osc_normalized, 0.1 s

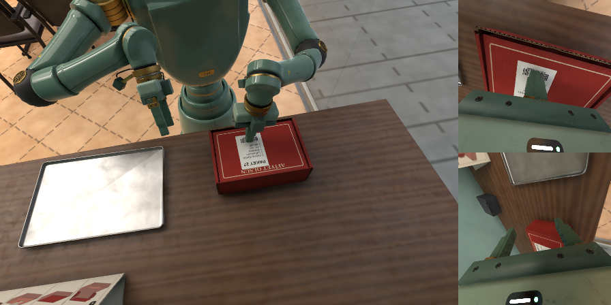R 468 -177 973, 62 2 -78, -78 13 -62, 80. L 529 36 896, 4 -15 -99, 16 98 -14, 0. Base. Camera 891 -112 1482, -49 11 -86, 31 95 -5

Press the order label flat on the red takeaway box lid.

[0.000, 0.000, 0.000, 0.000, 0.000, 0.000, -0.45, 0.000, 0.000, 0.000, 0.000, 0.000, 0.000, 1.00, 0.000, 0.000, 0.000]
